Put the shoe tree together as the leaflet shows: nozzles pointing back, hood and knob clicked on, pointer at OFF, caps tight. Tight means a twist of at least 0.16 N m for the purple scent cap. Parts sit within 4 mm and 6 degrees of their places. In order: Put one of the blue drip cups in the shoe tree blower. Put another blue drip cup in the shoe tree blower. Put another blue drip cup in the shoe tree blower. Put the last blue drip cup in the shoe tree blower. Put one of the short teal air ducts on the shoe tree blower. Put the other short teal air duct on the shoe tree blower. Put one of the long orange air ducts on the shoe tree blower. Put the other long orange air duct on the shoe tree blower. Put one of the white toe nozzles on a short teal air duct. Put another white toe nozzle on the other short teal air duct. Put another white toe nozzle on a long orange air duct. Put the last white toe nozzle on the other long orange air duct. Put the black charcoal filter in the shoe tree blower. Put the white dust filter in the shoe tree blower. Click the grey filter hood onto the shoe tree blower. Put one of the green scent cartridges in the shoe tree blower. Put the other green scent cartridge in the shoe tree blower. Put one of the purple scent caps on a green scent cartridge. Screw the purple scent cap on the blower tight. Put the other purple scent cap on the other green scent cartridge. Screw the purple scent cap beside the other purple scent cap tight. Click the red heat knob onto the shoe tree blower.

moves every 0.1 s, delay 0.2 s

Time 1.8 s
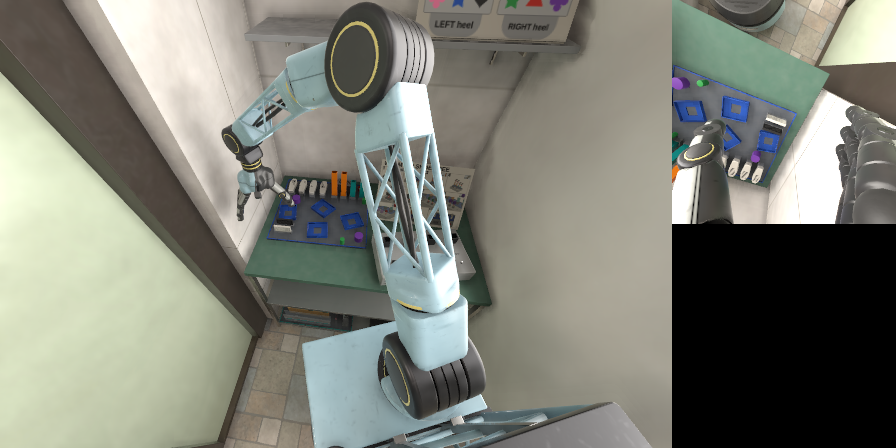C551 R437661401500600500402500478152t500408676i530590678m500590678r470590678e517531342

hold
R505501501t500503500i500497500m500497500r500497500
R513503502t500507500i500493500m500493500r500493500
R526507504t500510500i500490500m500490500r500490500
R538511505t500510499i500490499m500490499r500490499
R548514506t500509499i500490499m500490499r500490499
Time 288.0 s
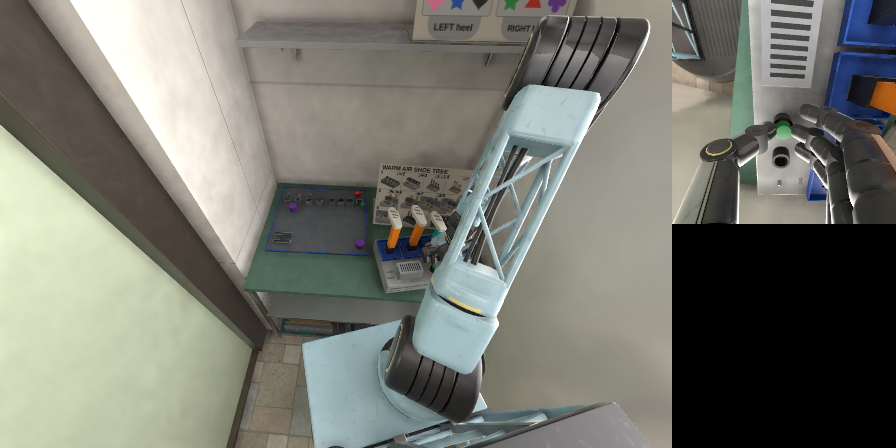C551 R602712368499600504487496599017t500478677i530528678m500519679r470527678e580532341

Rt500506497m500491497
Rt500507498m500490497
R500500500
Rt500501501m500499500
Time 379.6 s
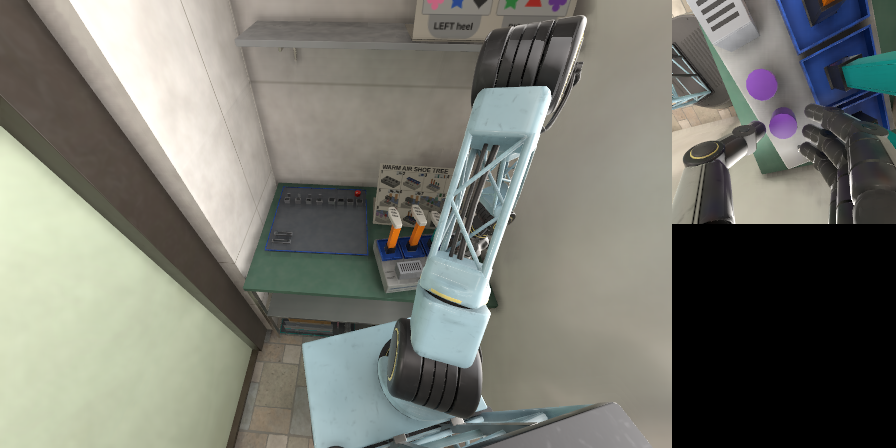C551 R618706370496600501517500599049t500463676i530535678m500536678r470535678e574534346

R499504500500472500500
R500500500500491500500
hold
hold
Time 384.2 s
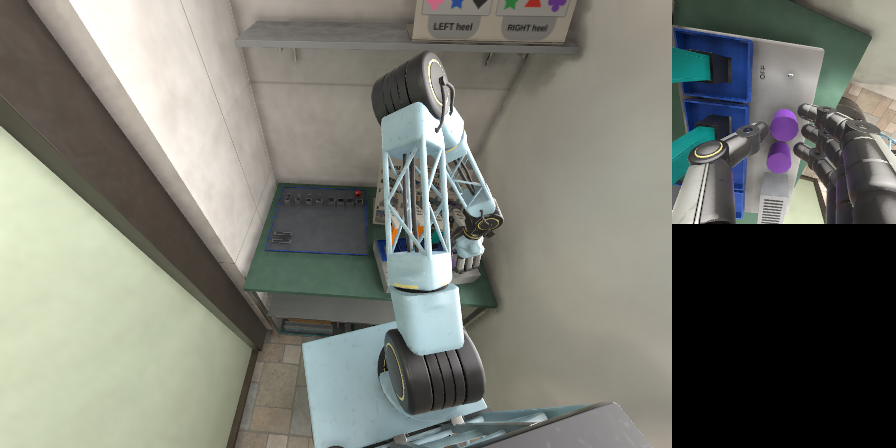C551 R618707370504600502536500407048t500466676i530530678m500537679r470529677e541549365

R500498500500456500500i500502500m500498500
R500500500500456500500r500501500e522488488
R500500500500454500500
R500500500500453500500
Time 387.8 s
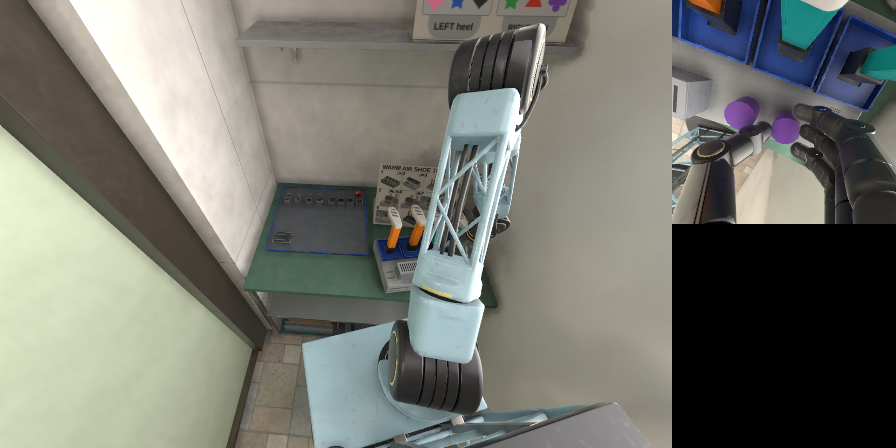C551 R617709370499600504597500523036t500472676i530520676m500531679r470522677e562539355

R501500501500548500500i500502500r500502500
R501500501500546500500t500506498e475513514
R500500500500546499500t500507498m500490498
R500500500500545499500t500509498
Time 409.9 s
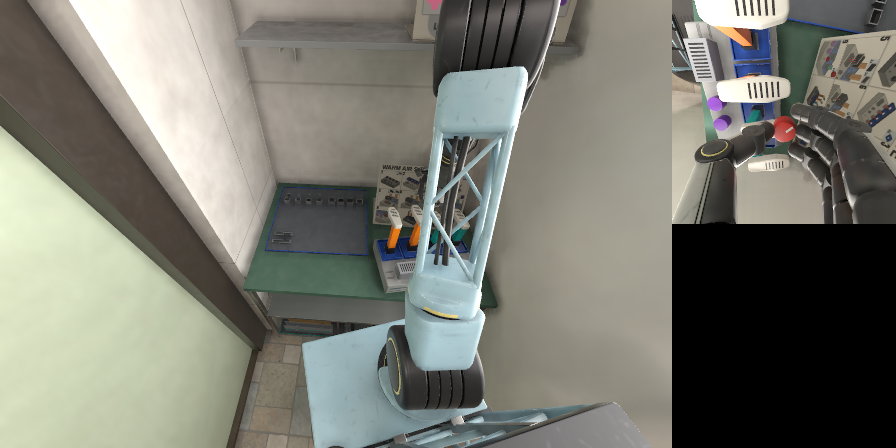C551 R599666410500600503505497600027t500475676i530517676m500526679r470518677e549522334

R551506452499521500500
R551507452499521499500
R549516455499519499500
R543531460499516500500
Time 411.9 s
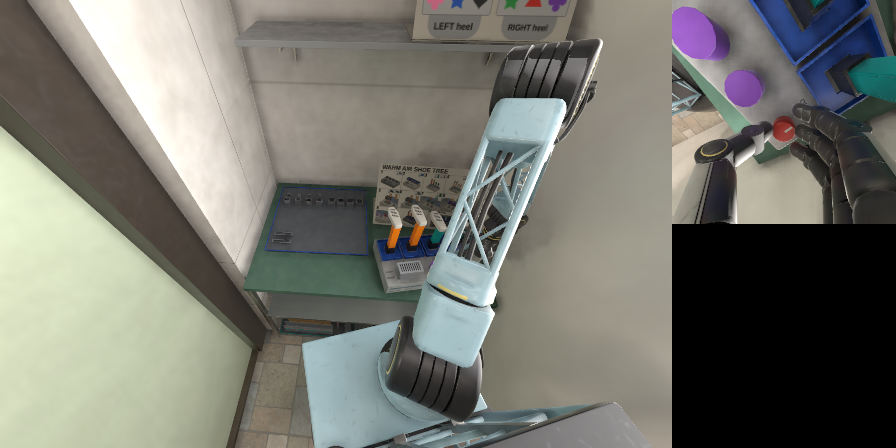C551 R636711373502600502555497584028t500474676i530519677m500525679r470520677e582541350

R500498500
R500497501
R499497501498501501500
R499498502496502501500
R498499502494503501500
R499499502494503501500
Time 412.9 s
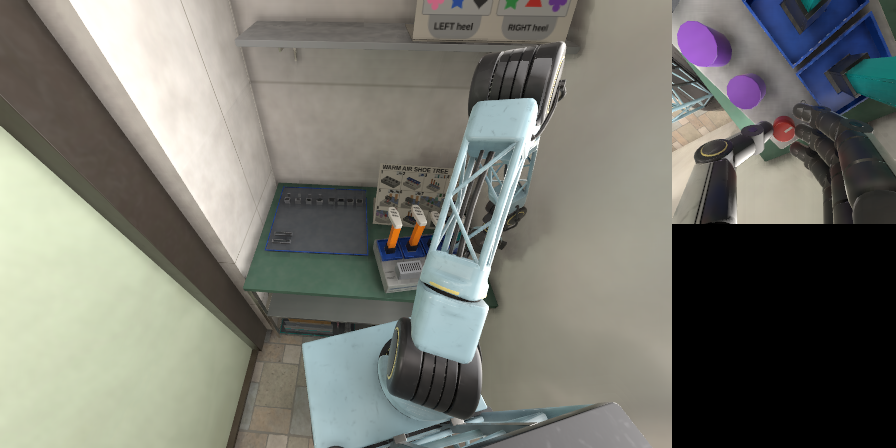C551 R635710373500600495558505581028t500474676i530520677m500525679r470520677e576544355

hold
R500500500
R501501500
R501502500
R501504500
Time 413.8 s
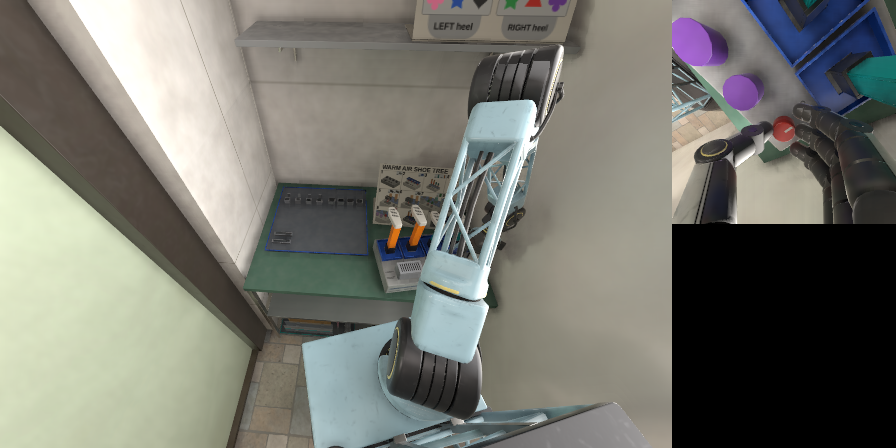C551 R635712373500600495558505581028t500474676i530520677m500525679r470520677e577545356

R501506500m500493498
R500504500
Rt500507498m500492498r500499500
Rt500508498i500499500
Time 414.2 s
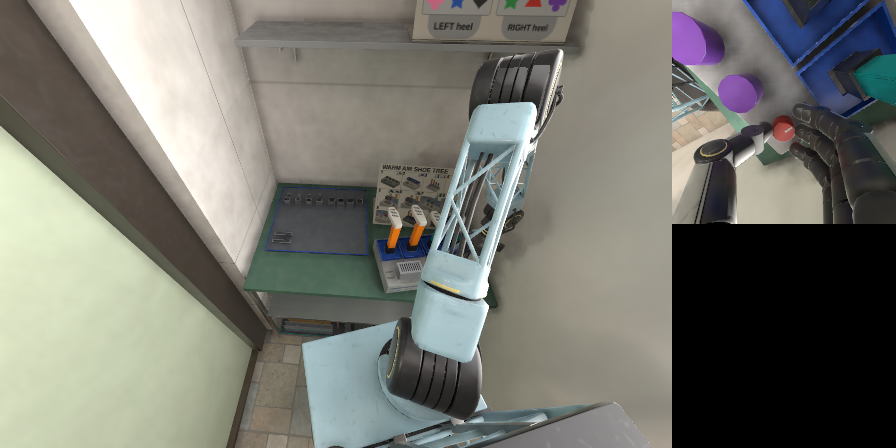C551 R636714373500600495558505581027t500474676i530519677m500524679r470519677e579547357

Rt500509497i500498499r500498499
Rt500510497m500491497
R500500500
hold
Rm500491498
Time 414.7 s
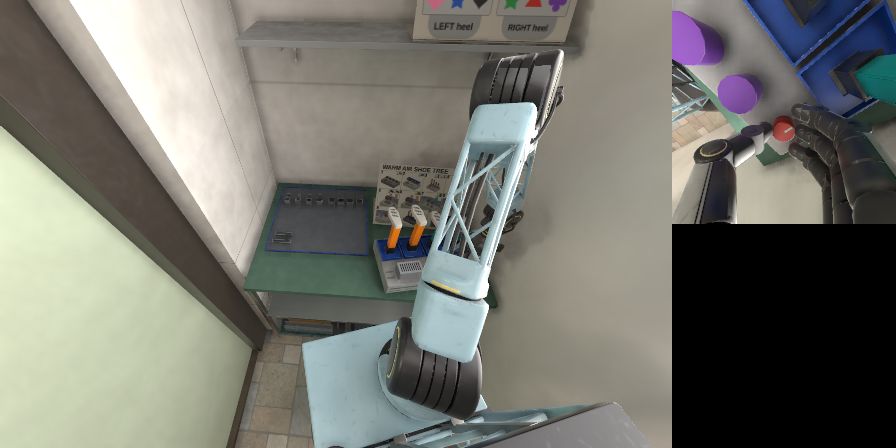C551 R636714373500600495558504581027t500474676i530517677m500524679r470518677e579547357

hold
R500500500
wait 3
Rt500508498m500492498
Rt500503499m500496499
Rt500499500m500501500
Ri500501500r500501500
Ri500502500m500501500r500502500
Rt500499500m500501500
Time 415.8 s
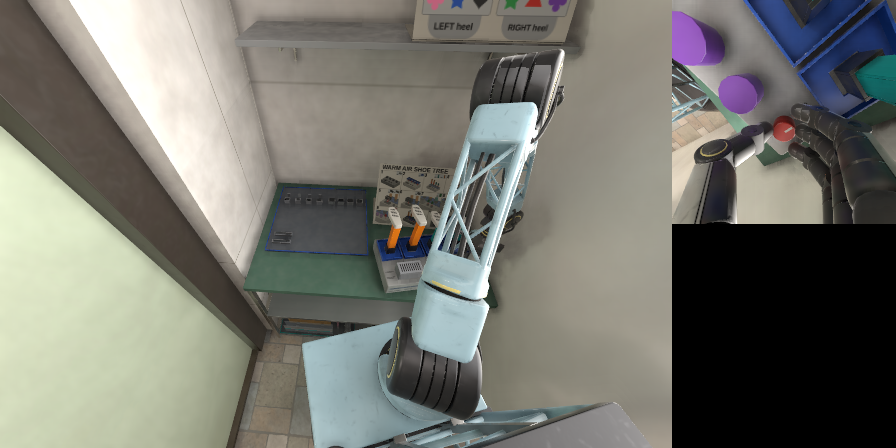C551 R635714373500600495558504581029t500473676i530517677m500526679r470518677e579546357

Rt500498500i500503500m500503500r500503500
Rt500494500i500508501m500506500r500508501
Rt500490499i500512501m500507499r500512501
Rt500493499i500511501r500511501
Rt500497500i500508501
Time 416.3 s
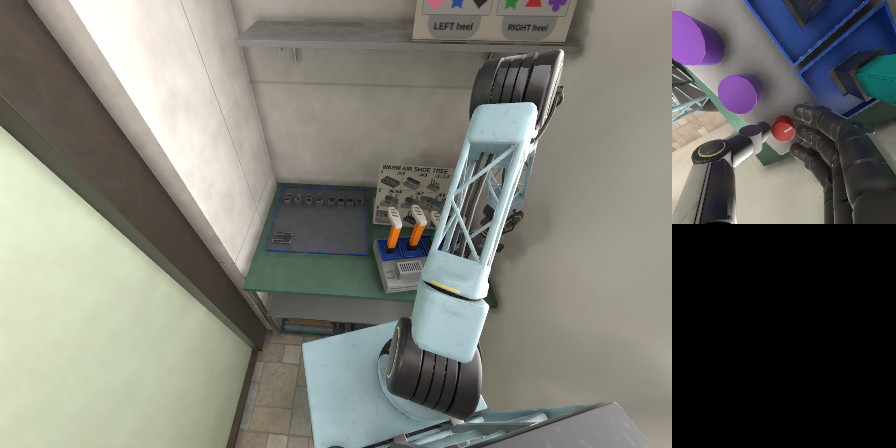C551 R636714373500600495558504581035t500470676i530521677m500529679r470522677e579547357

Rm500501500
Rr500502500
hold
hold
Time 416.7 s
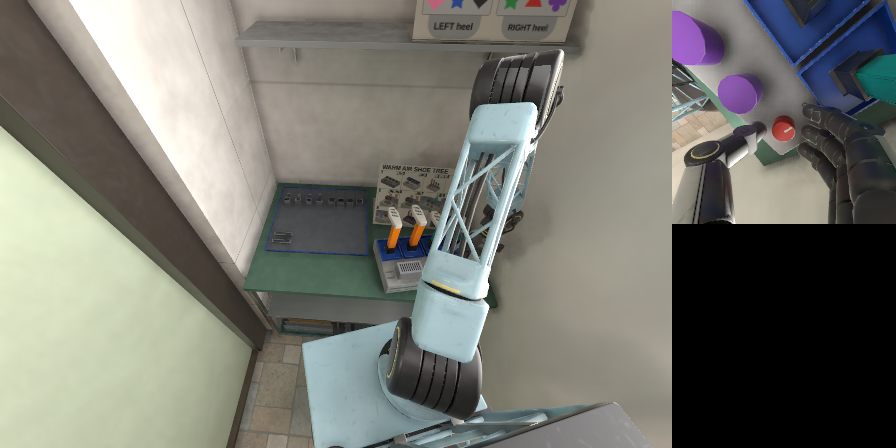C551 R635714373500600495558504581046t500464676i530533678m500534678r470533678e579547357

R499492500t500498500i500503500m500502500r500503500
R499483500t500494500i500507500m500506500r500506500
R499470499t500493500i500507500m500507500r500507500
R500461497501500500500m500505500
R496452494502500500500
R491448490502500500500
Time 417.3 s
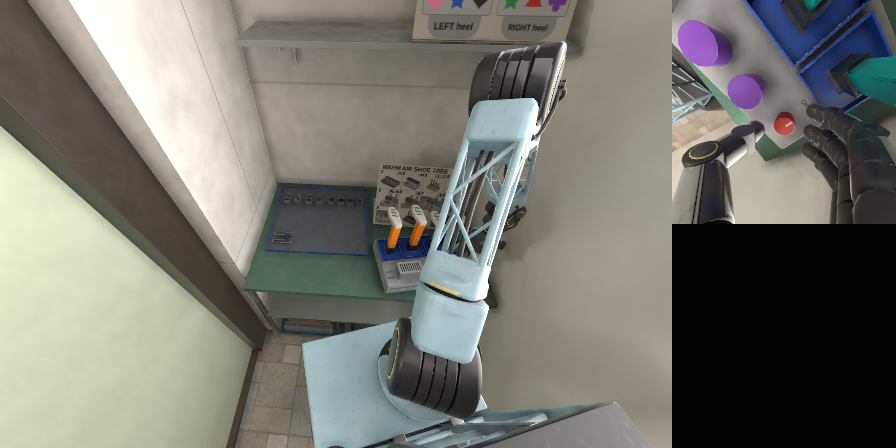C551 R635706373500600495558504581057t500459676i530539678m500539678r470539678e574539351

R488450487502500500500
R488459487502500500500
R491480491
R493500495500500501500
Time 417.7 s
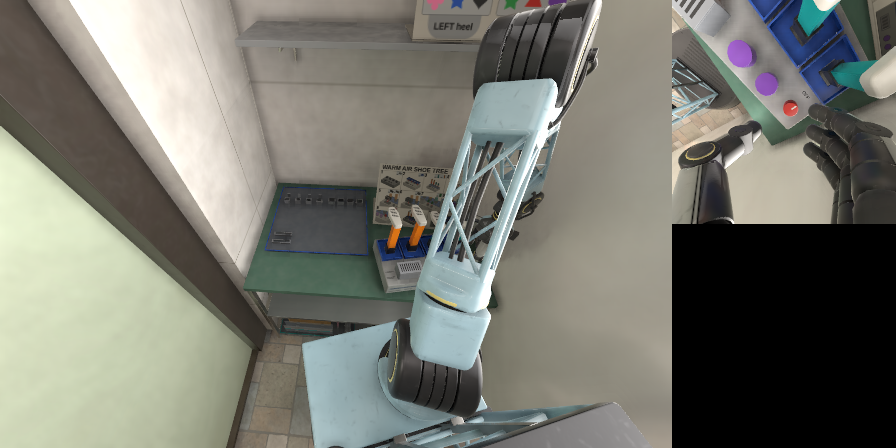C551 R632686369501600499558500581059t500458676i530540678m500540678r470540678e566525336

R497509499
hold
hold
hold
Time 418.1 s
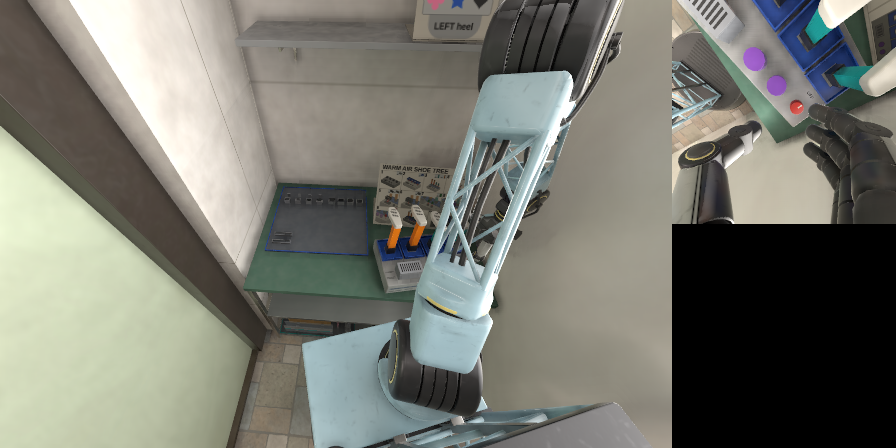C551 R629685367500600500558500581060t500457676i530540678m500540678r470540678e565525335

hold
hold
hold
hold
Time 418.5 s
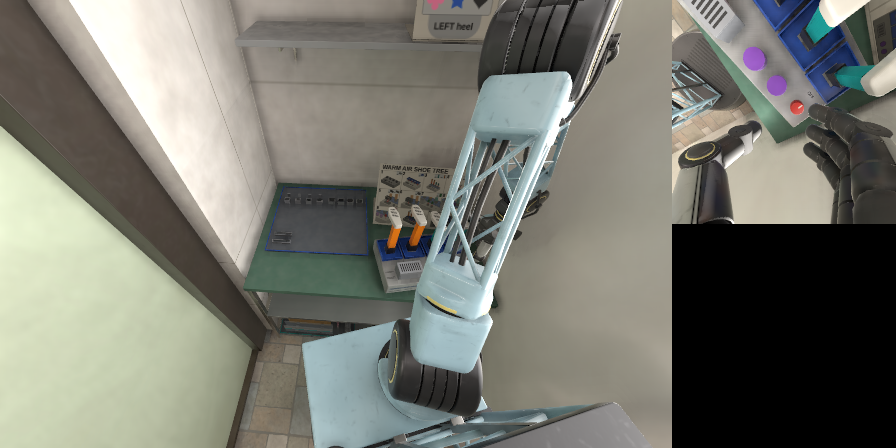C551 R629685367500600500558500581060t500457676i530540678m500540678r470540678e565525336

hold
hold
hold
hold
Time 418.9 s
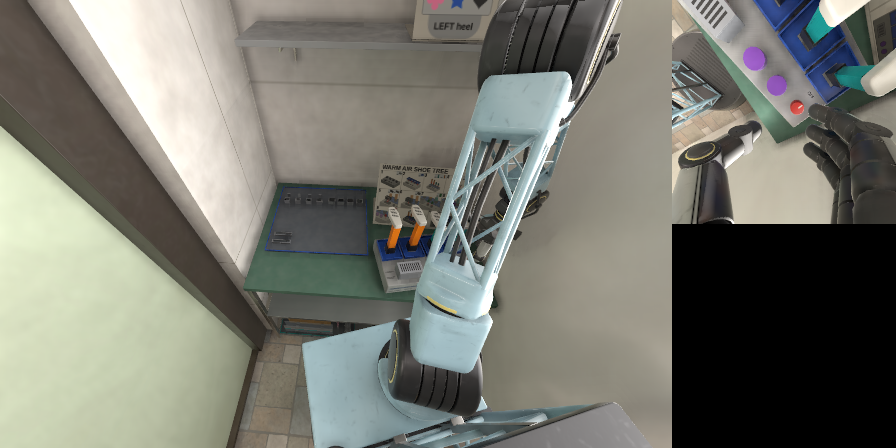C551 R630685367500600500558500581060t500457676i530540678m500540678r470540678e565525336

hold
hold
hold
hold
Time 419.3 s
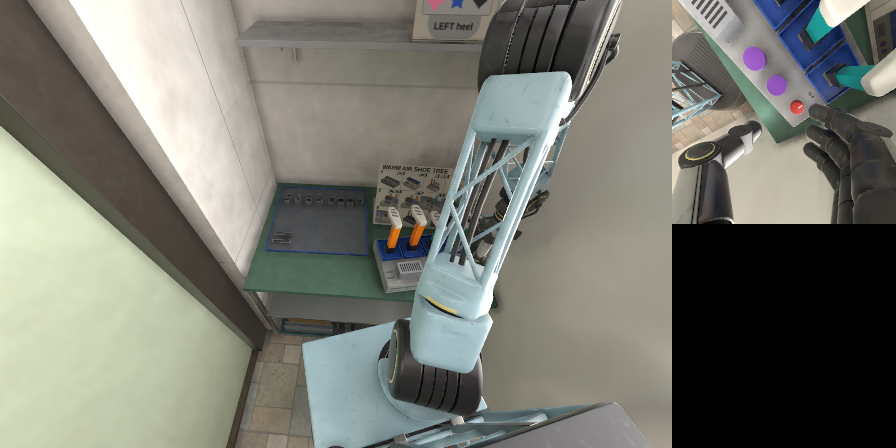C551 R630685367500600500558500581060t500457676i530540678m500540678r470540678e565525336

done
